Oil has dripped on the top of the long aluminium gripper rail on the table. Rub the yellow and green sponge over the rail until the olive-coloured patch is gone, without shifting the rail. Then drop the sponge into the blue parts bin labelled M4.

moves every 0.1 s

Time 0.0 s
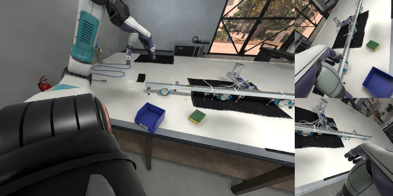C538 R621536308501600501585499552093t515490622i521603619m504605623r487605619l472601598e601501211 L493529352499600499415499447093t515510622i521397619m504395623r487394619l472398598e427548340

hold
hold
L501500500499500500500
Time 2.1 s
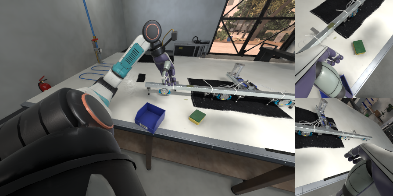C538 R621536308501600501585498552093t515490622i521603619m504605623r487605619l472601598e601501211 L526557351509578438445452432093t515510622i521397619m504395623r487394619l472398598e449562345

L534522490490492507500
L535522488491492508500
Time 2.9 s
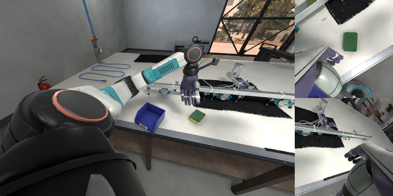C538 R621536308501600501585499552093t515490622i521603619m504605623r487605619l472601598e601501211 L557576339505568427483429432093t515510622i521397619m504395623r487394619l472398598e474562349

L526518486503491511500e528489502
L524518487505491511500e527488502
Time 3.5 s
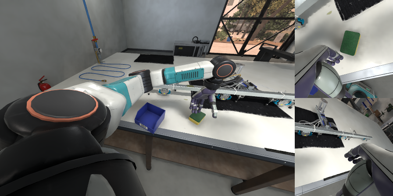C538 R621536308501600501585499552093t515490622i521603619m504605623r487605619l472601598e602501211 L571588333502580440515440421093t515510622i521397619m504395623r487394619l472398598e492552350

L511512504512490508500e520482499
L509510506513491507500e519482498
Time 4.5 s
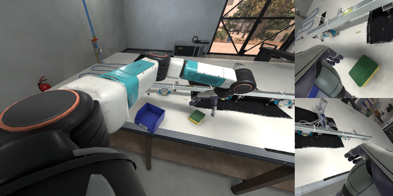C538 R621537308501600501585499552093t515490622i521603619m504605623r487605619l472601598e601501211 L576594348500599483549486414093t515510622i521397619m504395623r487394619l472398598e508534347

L498495512509495500500e506489498
L499495511508496500500e505491498
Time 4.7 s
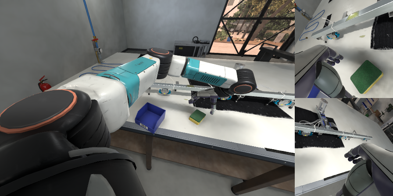C538 R621536308501600501585498552093t515490622i521603619m504605623r487605619l472601598e602501211 L576593352500600492553493415093t515510622i521397619m504395623r487394619l472398598e510531347

R500500500 L500496510507497500500e505492498
R500500500 L501497508505498500500e502495499
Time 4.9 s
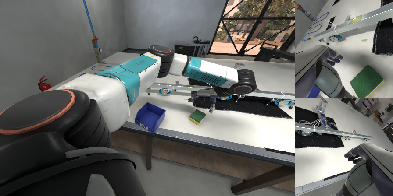C538 R621537308501600501585499552093t515490622i521603619m504605623r487605619l472601598e601501211 L576592354500600497555497416093t515510622i521397619m504395623r487394619l472398598e510529346

R500499500 L501497505503498500500e501497499
L499498502e502498499
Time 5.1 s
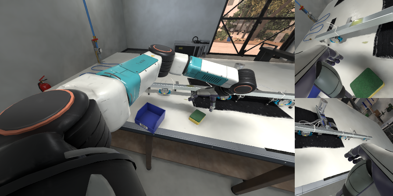C538 R621536308501600501585499552093t515490622i521603619m504605623r487605619l472601598e601501211 L577592355501600499556499417093t515510622i521397619m504395623r487394619l472398598e511529346

hold
hold
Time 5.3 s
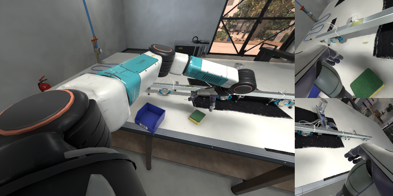C538 R621537308501600501585499552093t515490622i521603619m504605623r487605619l472601598e601501211 L576592355500600499556499417093t515510622i521397619m504395623r487394619l472398598e511528346

hold
hold
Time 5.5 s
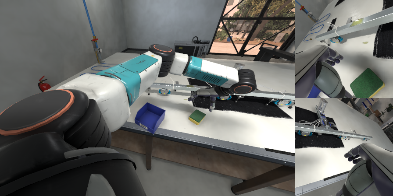C538 R621537308501600501585499552093t515490622i521603619m504605623r487605619l472601598e601501211 L576592355500600499556499417093t515510622i521397619m504395623r487394619l472398598e511528346

hold
hold
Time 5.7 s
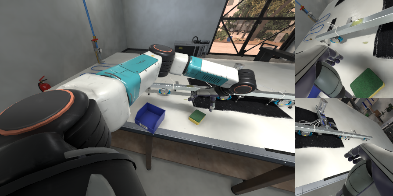C538 R621537308501600501585499552093t515490622i521603619m504605623r487605619l472601598e601501211 L576592355500600499556499417093t515510622i521397619m504395623r487394619l472398598e511528346

L498499499
hold
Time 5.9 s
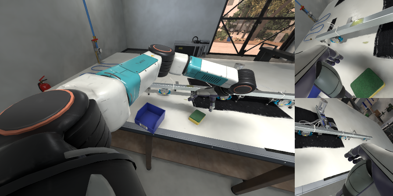C538 R621537308501600501585499552093t515490622i521603619m504605623r487605619l472601598e601501211 L576592355500600499556499417093t515510622i521397619m504395623r487394619l472398598e511528346

hold
hold
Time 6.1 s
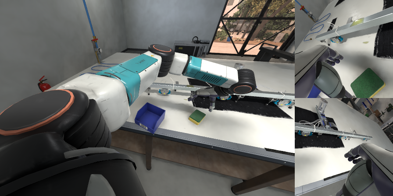C538 R621537308501600501585499552093t515490622i521603619m504605623r487605619l472601598e602501211 L576592355500600499556499417093t515510622i521397619m504395623r487394619l472398598e510528346

L501502499500499500500
L502505499500498500500e506497497
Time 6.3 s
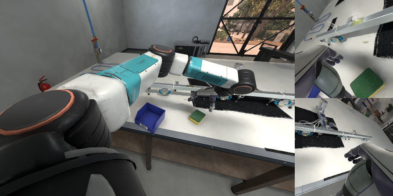C538 R621537308501600501585499552093t515490622i521603619m504605623r487605619l472601598e602501211 L576593355500600499557499418093t515510622i521397619m504395623r487394619l472398598e511529346

L503509499500497500500e508497496
L504511499501496500500e509501495
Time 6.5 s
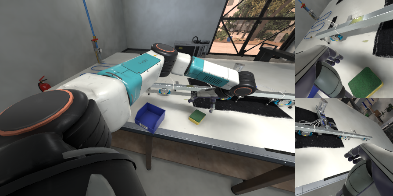C538 R621536308501600501585499552093t515490622i521603619m504605623r487605619l472601598e601501211 L577595355500600499559499419093t515510622i521397619m504395623r487394619l472398598e513528345

L504514500500495500500e509506495
L504515500500495500500t500498500i500501501m500502500r500502500l500501501
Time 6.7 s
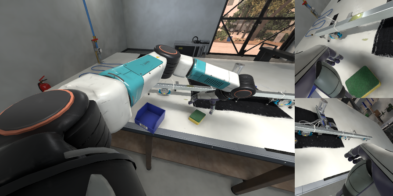C538 R621536308501600501585499552093t515490622i521603619m504605623r487605619l472601598e601501211 L578598355500600499562499422093t515510622i521397619m504395623r487394619l472398598e515529344

L502517499500495500500t500496501i500502501m500501500
L503517499500496499500t500499500i500501500m500501500r500501500
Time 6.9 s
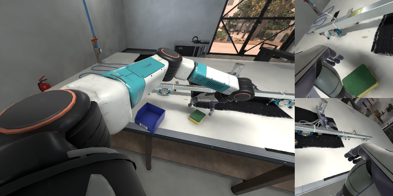C538 R621536308501600501585499552093t515490622i521603619m504605623r487605619l472601598e601501211 L579602354500600499565499424093t515508622i521398620m504396623r487396619l472399599e516531343

L502519500500497500500t500499500r500502500l500502501
L501519501t500494501i500503501m500502500r500504500l500503502
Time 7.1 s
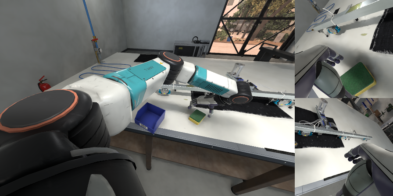C538 R621536308501600501585498552093t515490622i521603619m504605623r487605619l472601598e601501211 L579605355500600499566499425093t515508622i521398620m504396623r488396619l472400599e518534342

L501518500t500500499i500501501m500501500r500501500l500501500
L500516499t500497500i500503501m500504500r500502500l500501501
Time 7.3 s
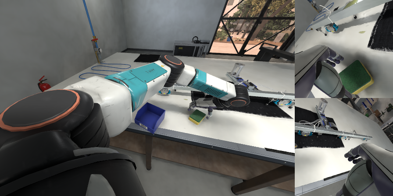C538 R621536308501600501585499552093t515490622i521603619m504605623r487605619l472601598e601501211 L580610355500600499566499425091t515505622i521400620m504397623r488399620l472401600e519536341

L499515499t500494500i500504501r500501500
L499514500t500499500i500501500m500501500r500501500
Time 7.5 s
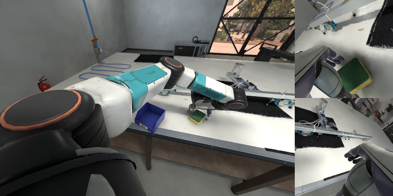C538 R621536308501600501585499552093t515490622i521603619m504605623r487605619l472601598e601501211 L579614354500600499566499425086t515502622i521402621m504400623r488400620l472402600e519538341

L500512500t500499500i500501500m500501500r500501500
L500508500t500503499i500499500m500501500e502501498
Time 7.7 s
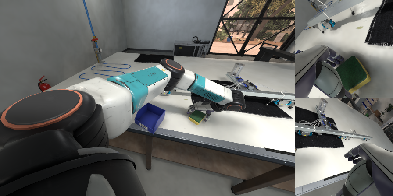C538 R621536308501600501585499552093t515490622i521603619m504605623r487605619l472601598e601501211 L580616355500600499566499425087t515503622i521402620m504400623r488400620l472402600e520540340

L499504500
Lt500501500
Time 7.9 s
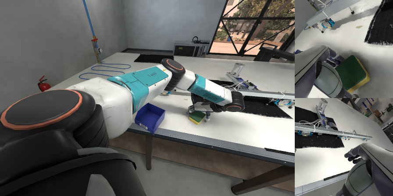C538 R621536308501600501585499552093t515490622i521603619m504605623r487605619l472601598e601501211 L579617355500600499566499425088t515504622i521401621m504400623r488401620l472402600e520540340

hold
Lt500498500i500501500m500502500r500501500l500501501
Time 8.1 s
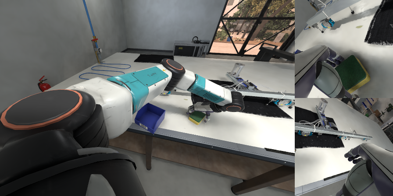C538 R621536308501600501585499552093t515490622i521603619m504605623r487605619l472601598e601501211 L579617355500600499566499425088t515504622i521401621m504401623r488401620l472402600e520540340

L500499499t500494500i500504501m500505500r500505500l500504502
Lt500491500i500507502m500509500r500508500l501506503
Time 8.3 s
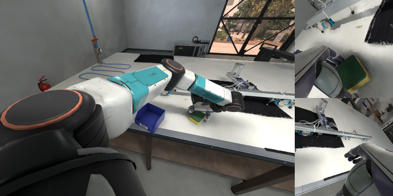C538 R621536308501600501585499552093t515490622i521603619m504605623r487605619l472601598e601501211 L579617355500600499566499425082t515501622i521404621m504404623r488404620l472405602e520540340

Lt500489500i500507502m500511500r500510500l501508503
L500499500t500489500i500508501m500511500r500511500l501509503
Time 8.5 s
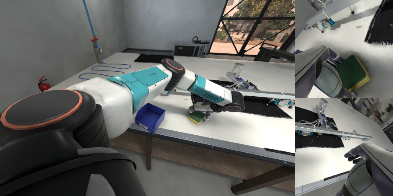C538 R621536308501600501585499552093t515490622i521603619m504605623r487605619l472601598e601501211 L579617354500600499566499425073t515496622i521408622m504409623r488408620l472408603e520540340

Lt500491500i500509501m500505500r500509500l500508503
Li500504500m500505500r500504500
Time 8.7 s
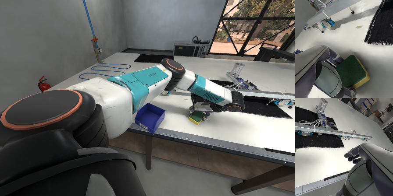C538 R621536308501600501585499552093t515490622i521603619m504605623r487605619l472601598e601501211 L579617355500600499566499425061t515490622i521414623m504414623r488415620l472415605e520540340

Lt500501500i500505500m500504500r500503500l499500500
Lt500501500i500504500l500501500
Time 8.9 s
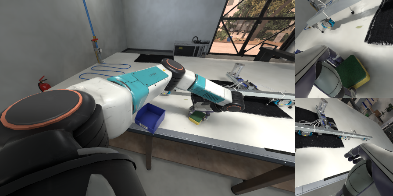C538 R621536308501600501585499552093t515490622i521603619m504605623r487605619l472601598e601501211 L579617355500600499566499425061t515491622i521415623m504416623r488416620l472415606e520540340

Lt500498500
Lt500497500i500503500m500501500r500502500
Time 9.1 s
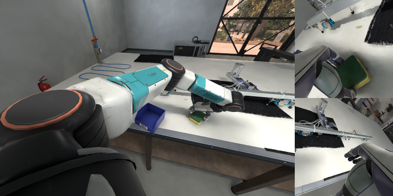C538 R621536308501600501585499552093t515490622i521603619m504605623r487605619l472601598e601501211 L579617355500600499566499425060t515491622i521417623m504417623r488417620l472416606e520540340

Lt500489499i500507500m500503499r500505500l500504501
Lt501481497i500512500m500506499r500507500l500506502
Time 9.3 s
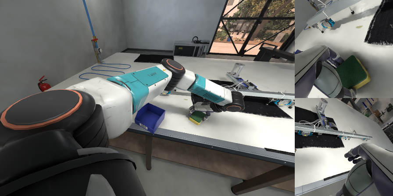C538 R621536308501600501585499552093t515490622i521603619m504605623r487605619l472601598e601501211 L579617355500600499566499425056t515489622i521419623m504418623r488419620l472418606e520540340

Lt501481497m500506499
Lt500487498r500506500l500505501
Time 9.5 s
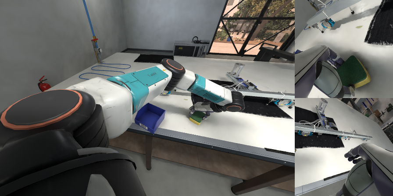C538 R621536308501600501585499552093t515490622i521603619m504605623r487605619l472601598e601501211 L579617355500600499566499425046t516482621i521423623m504421622r488421620l472422607e520540340

Lt500494499i500505499m500503500r500505500
Lt499497500i500504500r500506499l500503500
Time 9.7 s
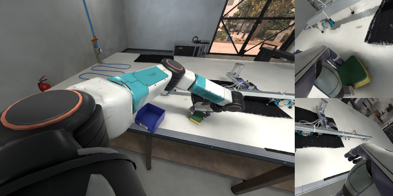C538 R621536308501600501585499552093t515490622i521603619m504605623r487605619l472601598e601501211 L579617355500600499566499425046t516483622i521424623m504422622r488423620l472424607e520540340

Lt500498500i500503500l501503500
Lt500497500r500505499
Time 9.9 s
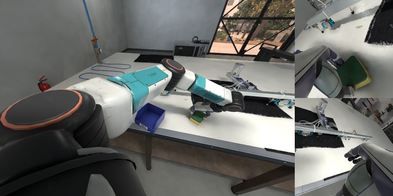C538 R621536308501600501585499552093t515490622i521603619m504605623r487605619l472601598e601501211 L579617355500600499566499425048t516485622i521423623m504422622r487425619l472426607e520540340

Lt500497500r500505500l500502500
Li500503500
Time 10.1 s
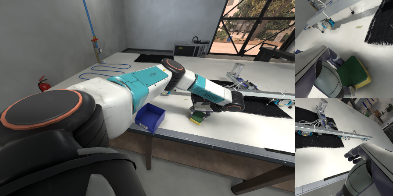C538 R621536308501600501585499552093t515490622i521603619m504605623r487605619l472601598e601501211 L579617355500600499566499425048t516486622i521423623m504422622r487426620l472427607e520540340

L500500500t499497500
L501500500
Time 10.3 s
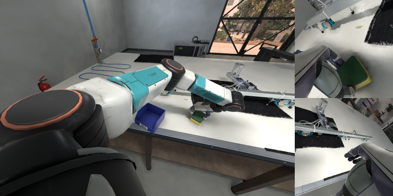C538 R621536308501600501585499552093t515490622i521603619m504605623r487605619l472601598e601501211 L580617355500600499566499425049t516487623i521423623m504422622r487427620l472427607e520540340

Lt499497499
Ll500501500
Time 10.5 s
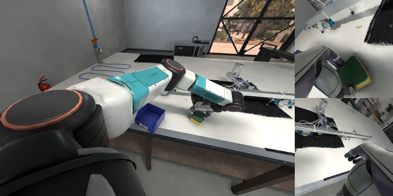C538 R621536308501600501585499552093t515490622i521603619m504605623r487605619l472601598e601501211 L580617355500600499566499425049t516487623i521423623m504423622r487427620l472427607e520540340

hold
hold
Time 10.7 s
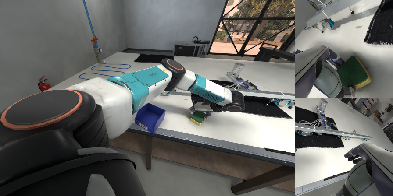C538 R621536308501600501585499552093t515490622i521603619m504605623r487605619l472601598e601501211 L580617355500600499566499425049t516487622i521423623m504423622r487427620l472428607e520540340

hold
hold
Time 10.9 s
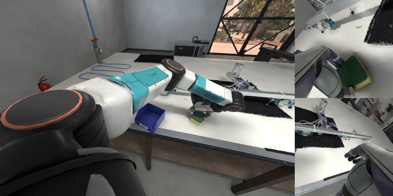C538 R621536308501600501585499552093t515490622i521603619m504605623r487605619l472601598e601501211 L580617355500600499566499425049t516487622i521423623m504423622r487427620l472428607e520540340

hold
hold
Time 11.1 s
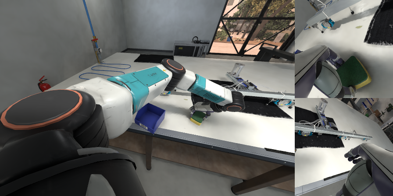C538 R621536308501600501585499552093t515490622i521603619m504605623r487605619l472601598e601501211 L580617355500600499566499425049t516487622i521423623m504423622r487427620l472428607e520540340

hold
Lt499493499i500504499m500502500
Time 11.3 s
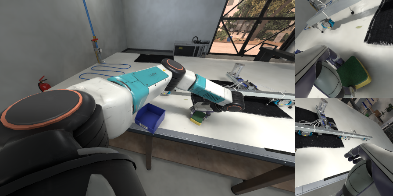C538 R621536308501600501585499552093t515490622i521603619m504605623r487605619l472601598e601501211 L580617355500600499566499425049t516487622i521423623m504423622r487427620l472428607e520540340

Lt500488498i500507499m500504500
Lt500485497i500509499
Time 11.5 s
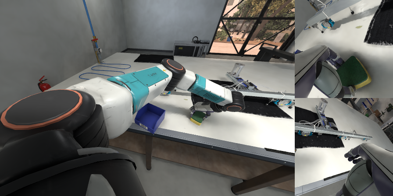C538 R621536308501600501585499552093t515490622i521603619m504605623r487605619l472601598e601501211 L580617355500600499566499425046t516485622i521425623m504424623r487427620l472428607e520540340

Lt500485497m500504499
Lt500487498
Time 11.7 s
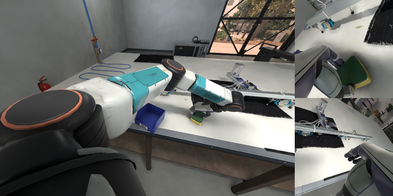C538 R621536308501600501585499552093t515490622i521603619m504605623r487605619l472601598e601501211 L580617355500600499566499425042t516483622i521426623m504425623r487427620l472428607e520540340

Lt500491499i500505500m500503500r500504499l501502500
Lt499494499i500503500m500501500
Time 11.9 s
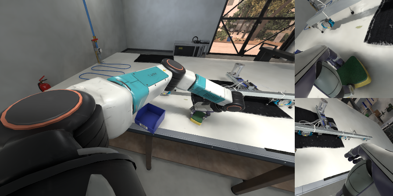C538 R621536308501600501585499552093t515490622i521603619m504605623r487605619l472601598e601501211 L580617355500600499566499425041t516482622i521427623m504426622r487428620l472428607e520540340

Lt500491499i500505500m500502500
Lt500485497i500508499m500504499r500504500
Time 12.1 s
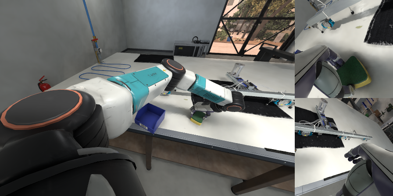C538 R621536308501600501585499552093t515490622i521603619m504605623r487605619l472601598e601501211 L580617355500600499566499425042t516483622i521426623m504426623r487428619l473429607e520540340

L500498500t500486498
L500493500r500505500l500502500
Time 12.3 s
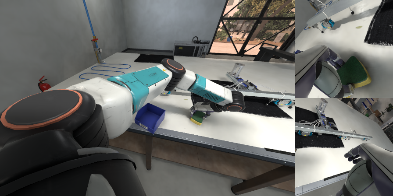C538 R621536308501600501585499552093t515490622i521603619m504605623r487605619l472601598e601501211 L580616355500600499566499425038t516481622i521428623m504427622r487429620l473429607e520540340

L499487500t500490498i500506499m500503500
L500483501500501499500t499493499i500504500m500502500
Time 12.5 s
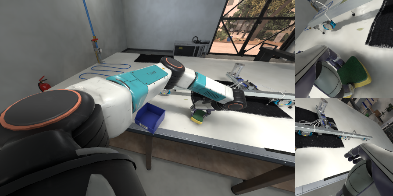C538 R621536308501600501585499552093t515490622i521603619m504605623r487605619l472601598e601501211 L580613355501600499566499425037t516480622i521429623m504428622r487430620l473431607e520539340

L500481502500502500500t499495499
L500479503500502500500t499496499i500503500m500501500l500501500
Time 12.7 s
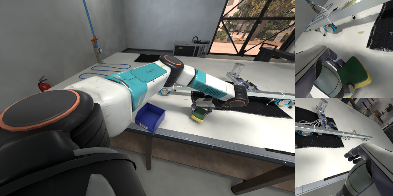C538 R621536308501600501585499552093t515490622i521603619m504605623r487605619l472601598e601501211 L580609355501600499565499424040t516483622i521428623m504428623r487430620l472431607e519536341

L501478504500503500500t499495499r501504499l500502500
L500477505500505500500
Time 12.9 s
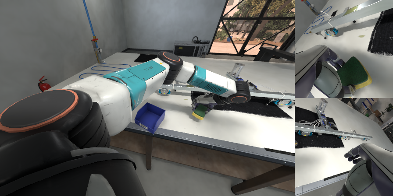C538 R621536308501600501585499552093t515490622i521603619m504605623r487605619l472601598e601501211 L580604356501600499563499422042t516484622i521427623m504427623r487430620l472432607e518534342

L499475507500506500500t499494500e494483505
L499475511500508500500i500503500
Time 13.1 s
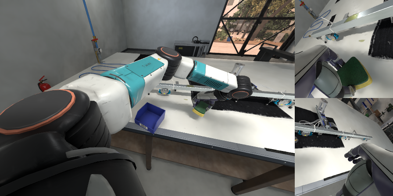C538 R621536308501600501585499552093t515490622i521603619m504605623r487605619l472601598e601501211 L580598358501600499558499419043t516486622i521428623m504427623r488431620l472432607e516530343

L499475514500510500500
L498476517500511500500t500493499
